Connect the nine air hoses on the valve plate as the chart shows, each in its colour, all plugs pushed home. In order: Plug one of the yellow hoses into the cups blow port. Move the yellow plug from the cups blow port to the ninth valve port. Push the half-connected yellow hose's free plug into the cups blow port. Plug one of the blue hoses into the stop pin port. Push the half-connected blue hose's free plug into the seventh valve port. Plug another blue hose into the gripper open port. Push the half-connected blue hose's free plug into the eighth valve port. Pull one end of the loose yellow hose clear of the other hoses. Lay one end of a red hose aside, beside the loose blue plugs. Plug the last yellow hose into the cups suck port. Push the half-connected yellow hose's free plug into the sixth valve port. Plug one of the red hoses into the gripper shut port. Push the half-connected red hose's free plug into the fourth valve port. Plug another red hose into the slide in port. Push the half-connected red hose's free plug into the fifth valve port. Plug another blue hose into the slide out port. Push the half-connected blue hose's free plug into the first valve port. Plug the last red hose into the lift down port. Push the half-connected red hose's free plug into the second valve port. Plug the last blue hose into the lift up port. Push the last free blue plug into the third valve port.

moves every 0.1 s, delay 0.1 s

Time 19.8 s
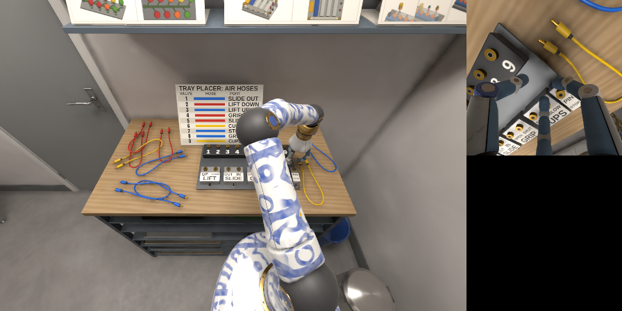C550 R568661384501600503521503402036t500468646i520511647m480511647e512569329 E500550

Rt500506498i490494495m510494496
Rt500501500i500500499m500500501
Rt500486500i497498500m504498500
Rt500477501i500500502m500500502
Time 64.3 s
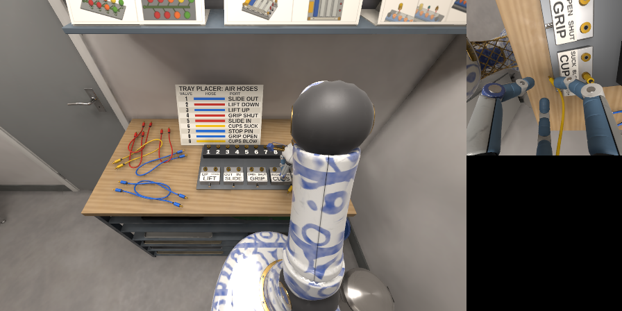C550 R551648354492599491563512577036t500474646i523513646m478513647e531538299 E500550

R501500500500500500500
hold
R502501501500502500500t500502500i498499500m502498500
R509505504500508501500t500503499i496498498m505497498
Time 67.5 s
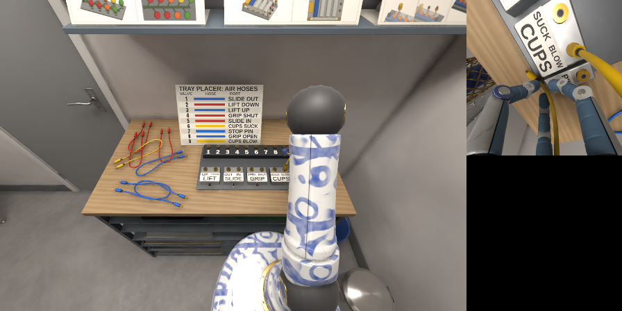C550 R567666361490599495583511554014t500484647i513507647m487507647e535549317 E500550

Ri497499500m503498500
Ri496498499m504498499
Ri496498499m504498499
hold
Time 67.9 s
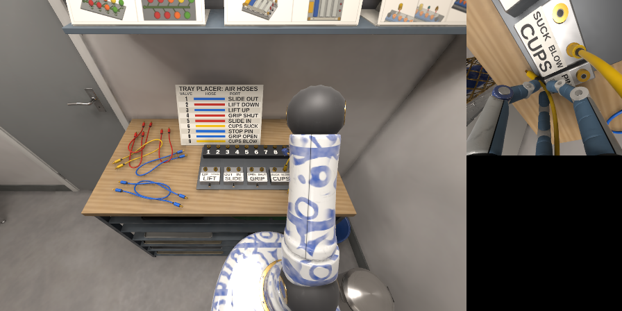C550 R567666361490599495583511554010t500484646i510506647m490506648e535549317 E500550

hold
hold
Ri503502500m497502500
hold
Ri503502500m497502500
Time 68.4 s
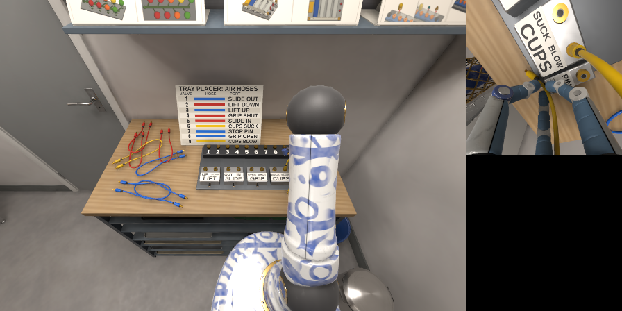C550 R567666361490599495583511554011t500484646i511505647m489506648e535549317 E500550

Ri503502500m497502500
Ri503502500m497502500
hold
Ri501501499m499501499
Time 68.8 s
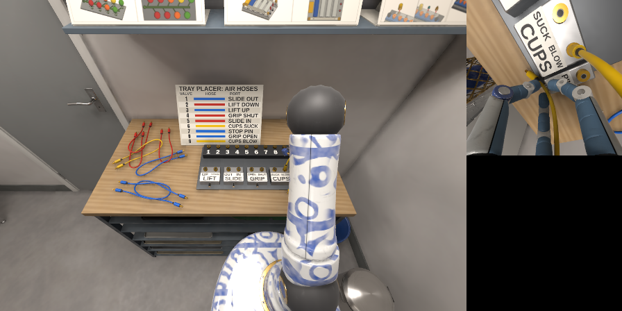C550 R567666361490599495583511554016t500484646i514508647m486508648e535549317 E500550

hold
hold
hold
R500500500504500495500
R501500500507500490500
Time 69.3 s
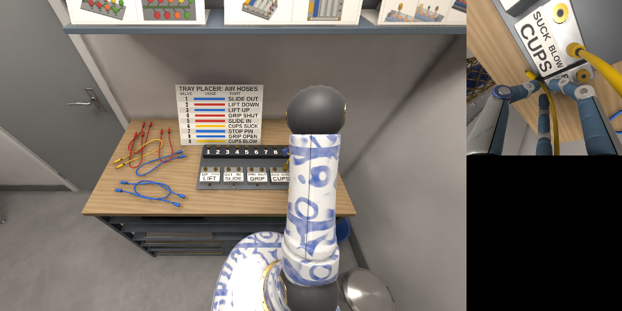C550 R567666361493600497584508554017t500484646i515508646m485508647e534549316 E500550

R500499499508500488500
R500500500507500489500
R500500500504500492500
hold
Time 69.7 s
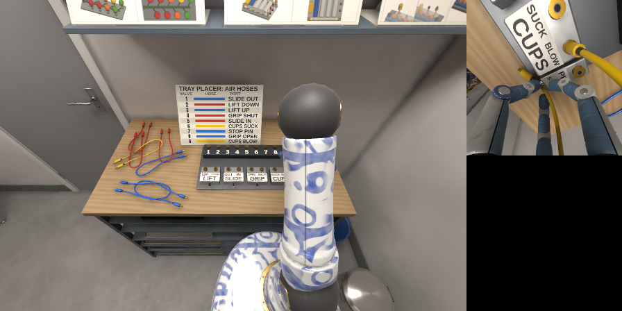C550 R567666362507600506584491554017t500484646i515508646m485508647e529546312 E500550

hold
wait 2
Ri497498500m503498500
hold
hold
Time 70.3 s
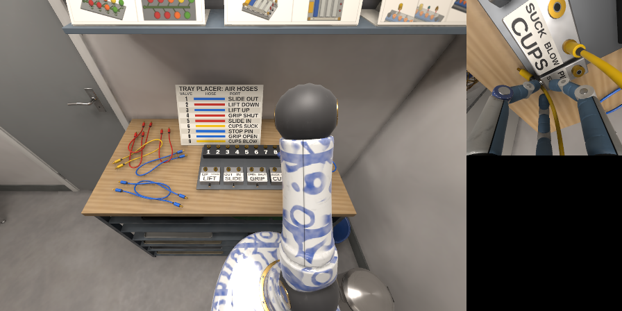C550 R567666361508599506583490554016t500484646i514508646m486508647e528546312 E500550

Ri497499500m503499500
Ri497499500m503499500
Ri497499500m503499500
Ri497498500m503498500
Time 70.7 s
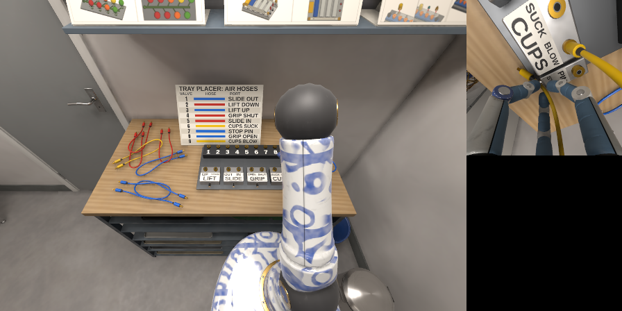C550 R567666361508599506583490554011t500484646i511506647m489506647e528546312 E500550

Ri497498500m503498500
hold
hold
hold
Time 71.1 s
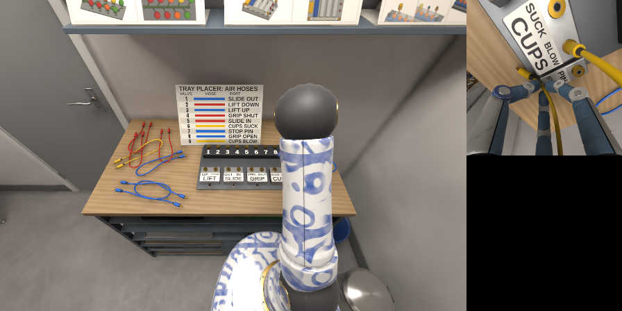C550 R567666361508599506583490554009t500484646i510505647m490505648e528546312 E500550

Ri503502500m497502500
hold
hold
Ri503502500m497502500
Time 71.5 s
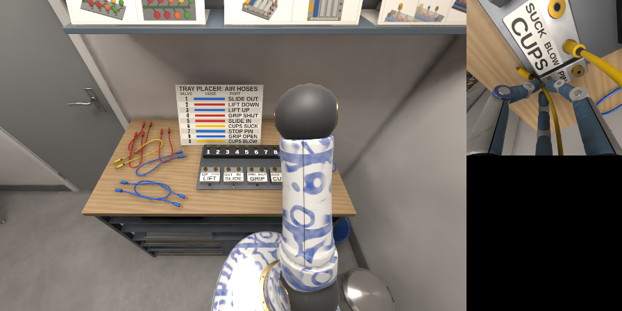C550 R567666361508599506583490554012t500484646i512506647m488506647e528546312 E500550

Ri503502500m497502500
Ri503502500m497502500
Ri503502500m497502500
Ri503502499m497502499
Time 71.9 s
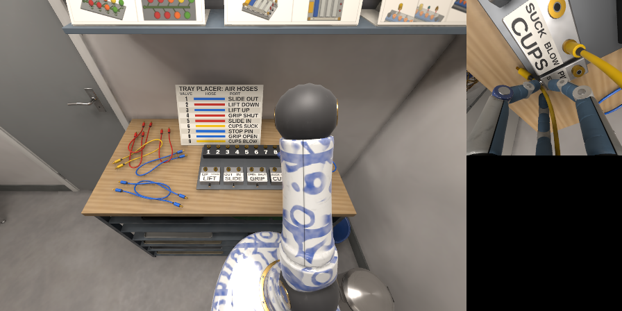C550 R567666361508599506583490554017t500484646i515508647m485508647e528546312 E500550

Ri503502499m497502499
hold
hold
Rm499501500
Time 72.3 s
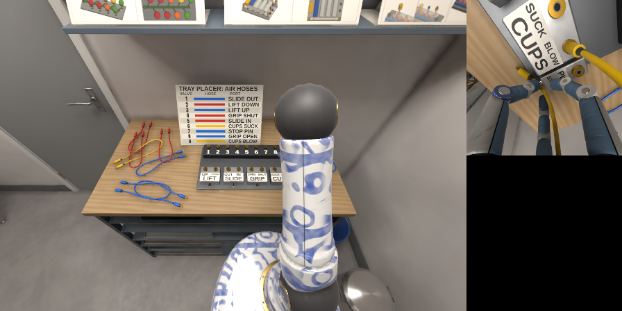C550 R567666361508599506583490554022t500484646i518510646m482510646e528546312 E500550

R502500501500501501500
R509501503499506502500
R515501505498510503500
R512500504499508502500
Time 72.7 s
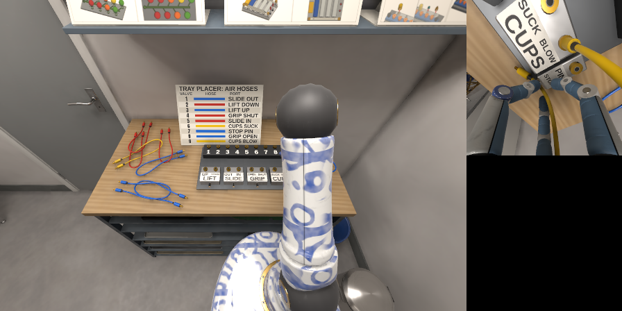C550 R571666363506600504588493548022t500484647i518510646m482510646e530547314 E500550

R505500501
hold
R500500500
hold
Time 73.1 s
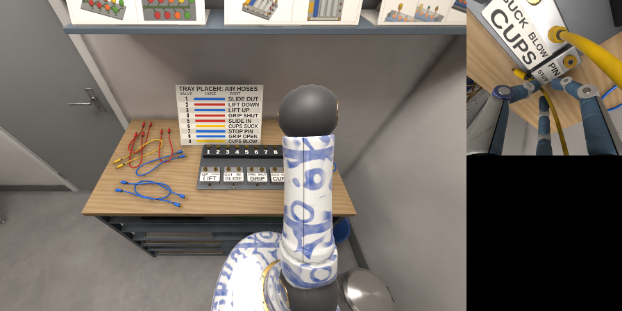C550 R572666363505600504589493545022t500484647i518510646m482510646e531548315 E500550

hold
hold
Ri497499500m503498500
hold
